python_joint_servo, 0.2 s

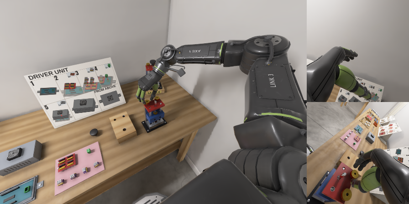R joints 113 53 -124 89 -31 61 99, 466 -211 186, -1 11 -99, -7 99 11, 29, tips 14 24 124, 24 68 125, 6 69 125, -10 41 59, -21 40 53. L joints 104 56 -33 126 66 -93 106, 399 192 608, 65 -64 -41, -76 -54 -37, 96, tips 15 12 123, 21 -106 124, 4 -106 125, -13 -107 122, -28 -104 102. Torso joints 471. Base. Head -29 45. Camera 94 -40 582, 62 -34 -71, -48 -88 0
right.servo_j([1.967, 0.925, -2.156, 1.555, -0.546, 1.073, 1.732])
right.gripper.move(0.029)
right.move_thumb(0.014, 0.024, 0.124)
right.move_index(0.024, 0.068, 0.125)
right.move_middle(0.006, 0.069, 0.125)
right.move_ring(-0.010, 0.041, 0.059)
right.move_little(-0.021, 0.040, 0.053)
left.servo_j([1.820, 0.975, -0.585, 2.202, 1.153, -1.631, 1.842])
left.gripper.move(0.096)
left.move_thumb(0.015, 0.012, 0.123)
left.move_index(0.021, -0.106, 0.124)
left.move_middle(0.004, -0.106, 0.125)
left.move_ring(-0.013, -0.107, 0.122)
left.move_little(-0.028, -0.104, 0.102)
torso.move(0.471)
base.move(0.000, 0.000, 0.000)
head.move(-0.500, 0.787)

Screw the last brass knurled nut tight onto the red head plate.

right.servo_j([1.857, 0.735, -2.056, 1.283, -0.523, 1.494, 1.349])
right.move_thumb(0.015, 0.025, 0.124)
right.move_index(0.024, 0.069, 0.125)
right.move_ring(-0.010, 0.040, 0.064)
right.move_little(-0.021, 0.039, 0.058)
left.servo_j([1.822, 0.977, -0.581, 2.205, 1.156, -1.634, 1.844])
